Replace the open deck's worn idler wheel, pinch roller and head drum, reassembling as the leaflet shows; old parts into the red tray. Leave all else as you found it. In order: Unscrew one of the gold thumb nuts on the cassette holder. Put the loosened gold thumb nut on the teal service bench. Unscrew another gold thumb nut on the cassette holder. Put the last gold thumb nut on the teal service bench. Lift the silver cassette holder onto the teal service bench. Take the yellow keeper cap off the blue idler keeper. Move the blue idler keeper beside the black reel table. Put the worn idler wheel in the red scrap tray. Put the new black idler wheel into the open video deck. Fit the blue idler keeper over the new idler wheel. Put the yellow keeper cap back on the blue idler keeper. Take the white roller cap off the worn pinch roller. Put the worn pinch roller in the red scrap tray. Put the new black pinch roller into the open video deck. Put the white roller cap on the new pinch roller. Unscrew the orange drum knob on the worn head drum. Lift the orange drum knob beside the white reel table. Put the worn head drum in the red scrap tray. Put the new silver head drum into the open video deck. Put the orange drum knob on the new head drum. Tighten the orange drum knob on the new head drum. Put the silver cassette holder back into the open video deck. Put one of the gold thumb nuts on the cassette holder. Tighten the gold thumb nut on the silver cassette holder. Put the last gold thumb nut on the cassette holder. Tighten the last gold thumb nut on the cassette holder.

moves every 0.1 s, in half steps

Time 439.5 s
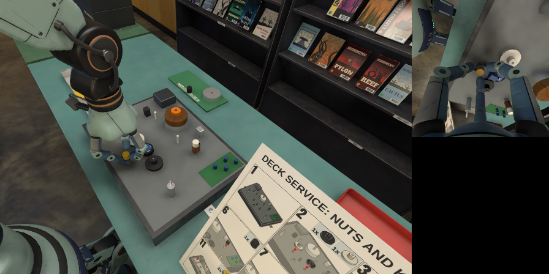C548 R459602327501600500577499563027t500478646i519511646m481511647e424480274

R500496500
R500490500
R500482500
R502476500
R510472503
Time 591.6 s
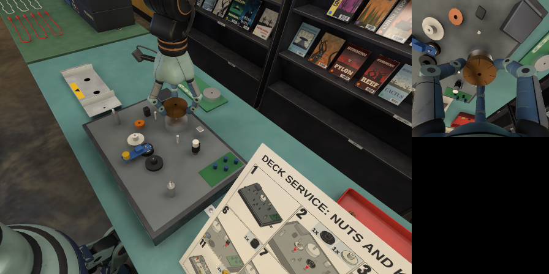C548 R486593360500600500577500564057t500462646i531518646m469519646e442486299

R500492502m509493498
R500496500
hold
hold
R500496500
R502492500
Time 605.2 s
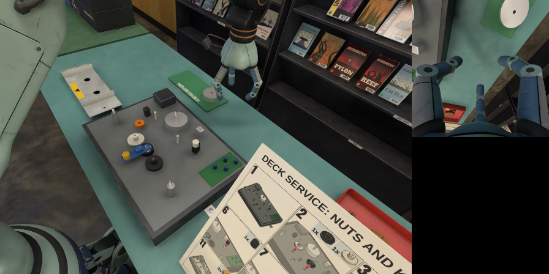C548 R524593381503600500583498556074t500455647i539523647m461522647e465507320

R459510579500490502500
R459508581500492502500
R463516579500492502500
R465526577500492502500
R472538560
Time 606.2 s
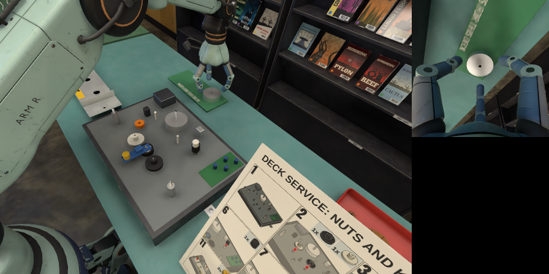C548 R511609407501600499578500563074t500455647i539523647m461522647e464524338

R502510500
hold
hold
hold
R506510498i499500500m501500500
R510522495t500501500m501499500
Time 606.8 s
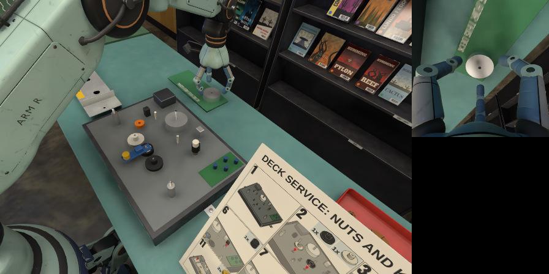C548 R511611407501600500578500563075t500455647i540522647m461523647e465525338

R508528495t500505499i494497499m506497499
R504526498t500501500i499500500m500499500
R502520500t500504499i495497499m505497499
R500516500t500499500i501500500m499500500
R500508500
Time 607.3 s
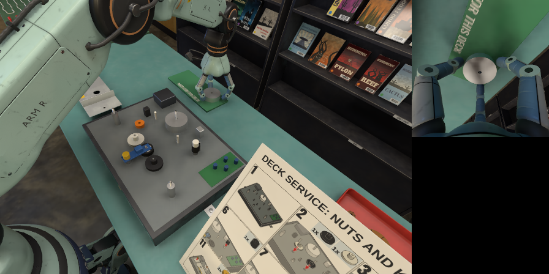C548 R512617407501600500578500563067t500458646i536520646m464520646e466527338

hold
Ri501501500
Rt500502500i497499500m503499500
Rt500506499i492496499m507496499
Rt500501500i498499500m502499500
Rt500505499i494497499m506497499
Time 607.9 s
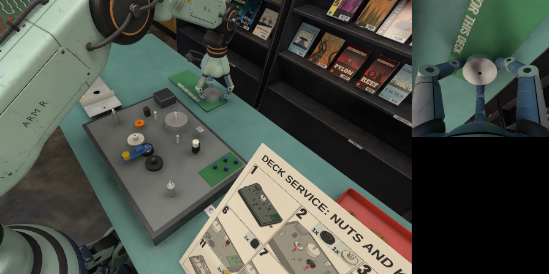C548 R512618407501600500578500563061t500460646i533519646m467519646e466527339

Rt500508499i491495498m509495498
Rt500509499i490494498m510494498
Rt500509498i489493497m509494498
hold
Rt500509498
Ri490492497m509495498
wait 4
R500496500
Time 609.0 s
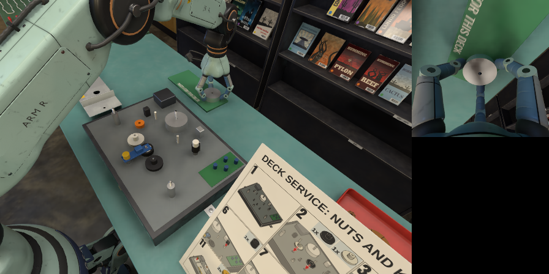C548 R512618407501600500578500563057t500462646i531519646m470517646e466527339

R500492500
R500486500
R502484500
hold
R500496500
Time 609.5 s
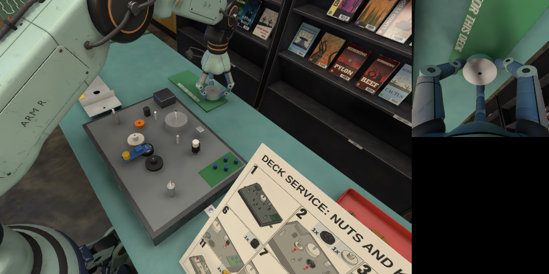C548 R513615407501600500578500563057t500462646i531519646m470517646e466526338

hold
Ri491491497
hold
hold
R500496498
R500492498
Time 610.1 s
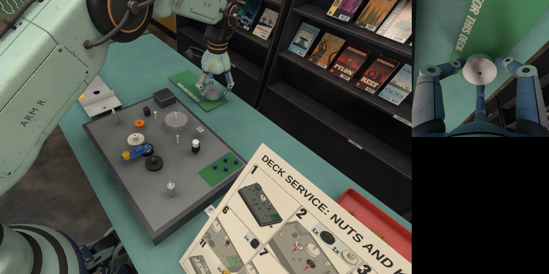C548 R513615407501600500578500563057t500462646i532518646m471517646e466526338

R500486498
R500480500
R498474500500500502500
R498468500
R500458500
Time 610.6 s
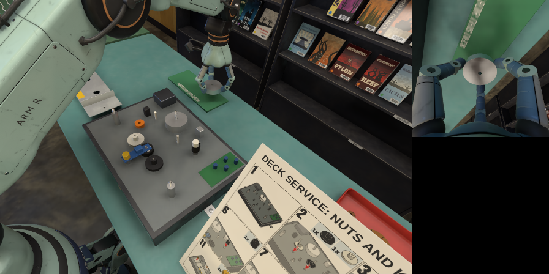C548 R512608406500600500578500563057t500462646i532518646m471517646e465524337

R500450500
R498444498
R495444492
R491448483
R484454471
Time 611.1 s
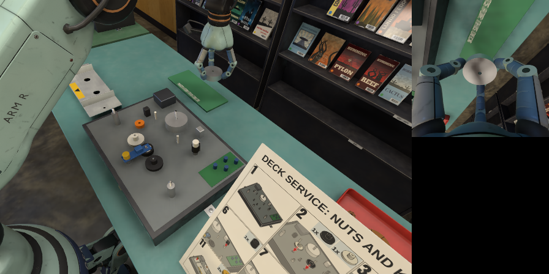C548 R511594404500600500578500563057t500462646i532518646m471517646e463518334

R479464459
R475478452
R472488448
R470494446
R470498446
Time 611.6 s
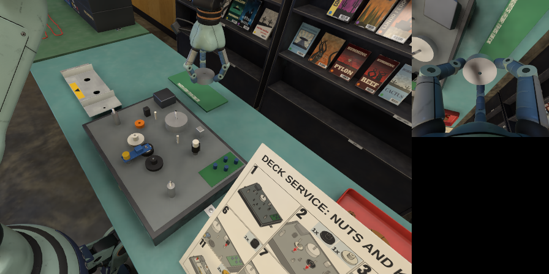C548 R503589390500600500578500563057t500462646i532518646m471517646e457504322

R470498446
R470498444
R472498444
R470498446
R470500448i490493497m507494497
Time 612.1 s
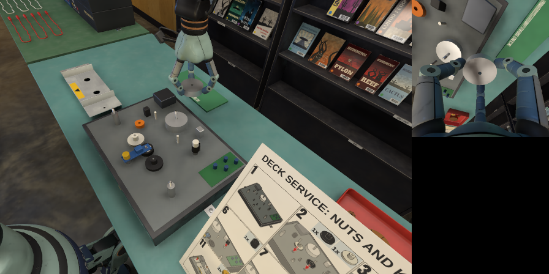C548 R495589375500600500578500563057t500462646i532518646m471517646e450494311

R470500448
R470500448
R475500452
R479498459
R482500467
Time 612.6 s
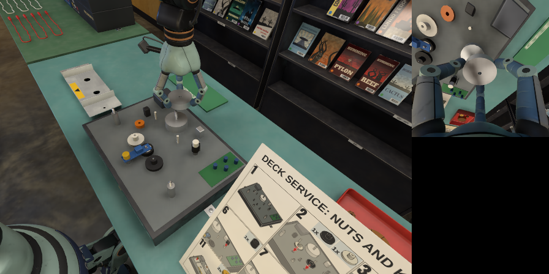C548 R488589363500600500578500563057t500462646i531518646m470517646e443487301

R484502473
R489508481
R493512488500498500500
R498512496
R500506500i491492497m507495498
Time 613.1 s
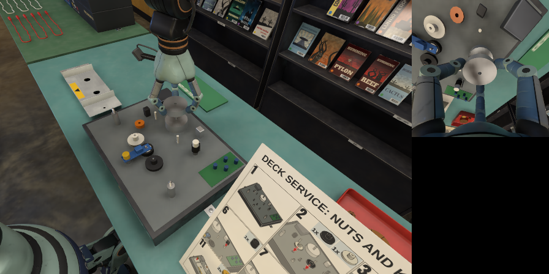C548 R486592359500600500577500563057t500462646i531518646m470517646e441486298

hold
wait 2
R500500502
R500502502
R498504502
hold
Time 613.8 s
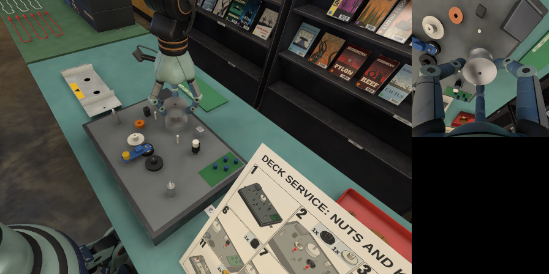C548 R486593359500600500577500563057t500462646i531518646m470517646e442486299

R500500502
hold
R500500500
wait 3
R502500500
hold
R500502500
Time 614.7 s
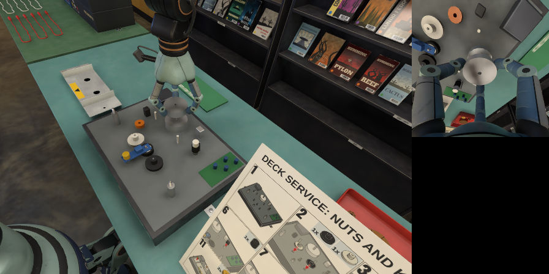C548 R486593360500600500577500563057t500462646i531518646m470517646e442486299

R500504500
R500506500t500510498i491491497m507496498
R500504500
R500504500
R500504500
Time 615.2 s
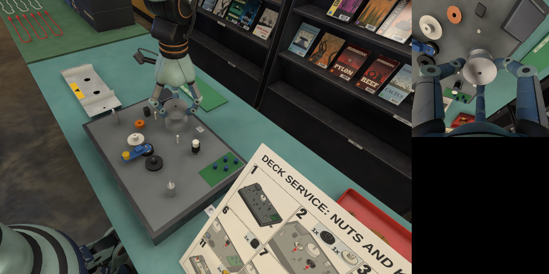C548 R486594360500600500577500563057t500462646i532518646m471517646e442487299

R500504500
R500506500
R500508500
R500508500
R500508500
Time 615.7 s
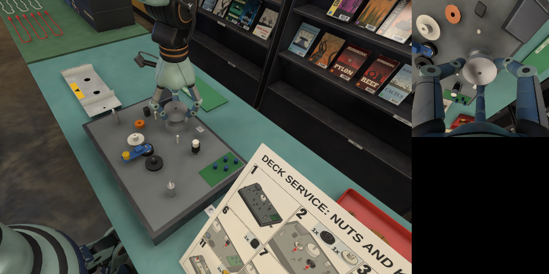C548 R486596360500600500577500563057t500462646i532518646m471517646e443487300

R500510500
R500510500
R500498500
hold
hold
